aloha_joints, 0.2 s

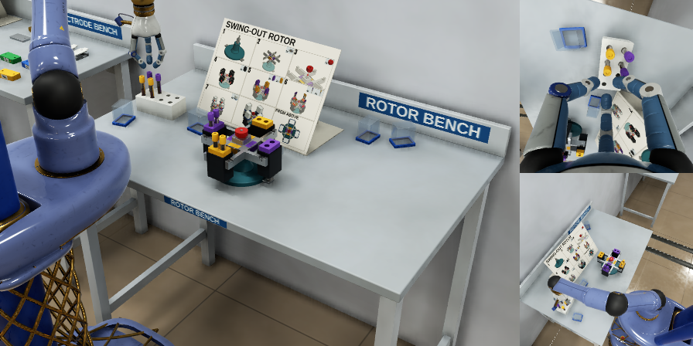R joints -53 46 -49 85 36 66 15, 546 197 167, 0 0 -100, 95 -31 0, 24, tips 0 -20 147, 17 10 147, -17 10 147. Torso joints 593. Base. Camera -783 -1144 943, 69 49 -53, 57 -82 -1
[-0.921, 0.797, -0.857, 1.478, 0.631, 1.158, 0.268, 0.17, 0.000, -0.020, 0.147, 0.017, 0.010, 0.147, -0.017, 0.010, 0.147, 0.593, 0.000, 0.000, 0.000]

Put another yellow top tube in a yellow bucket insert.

[-0.914, 0.804, -0.841, 1.482, 0.643, 1.138, 0.242, 0.17, 0.000, -0.020, 0.146, 0.017, 0.009, 0.146, -0.017, 0.010, 0.147, 0.593, 0.000, 0.000, 0.000]
